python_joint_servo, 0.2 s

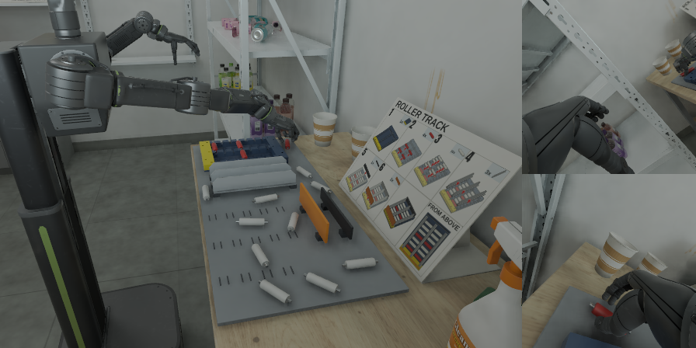R joints 75 -16 -101 27 41 -51 89, 700 80 32, 21 11 -97, 94 -31 17, 26, tips 13 20 105, 20 58 106, 6 58 105, -9 34 55, -18 33 50. L joints 133 116 -104 131 77 -68 16, 389 441 280, 31 0 -95, -95 0 -31, 81, tips 13 10 103, 18 -89 104, 3 -90 105, -11 -90 102, -24 -88 86. Torso joints 787. Base. Camera 252 -1100 541, 25 85 -46, 96 -28 0
right.servo_j([1.307, -0.279, -1.762, 0.469, 0.717, -0.898, 1.552])
right.gripper.move(0.026)
right.move_thumb(0.013, 0.020, 0.105)
right.move_index(0.020, 0.058, 0.106)
right.move_middle(0.006, 0.058, 0.105)
right.move_ring(-0.009, 0.034, 0.055)
right.move_little(-0.018, 0.033, 0.050)
left.servo_j([2.324, 2.028, -1.810, 2.279, 1.351, -1.189, 0.281])
left.gripper.move(0.081)
left.move_thumb(0.013, 0.010, 0.103)
left.move_index(0.018, -0.089, 0.104)
left.move_middle(0.003, -0.090, 0.105)
left.move_ring(-0.011, -0.090, 0.102)
left.move_little(-0.024, -0.088, 0.086)
torso.move(0.787)
base.move(0.000, 0.000, 0.000)

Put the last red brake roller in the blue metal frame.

right.servo_j([1.288, -0.303, -1.764, 0.417, 0.712, -0.872, 1.543])
right.gripper.move(0.025)
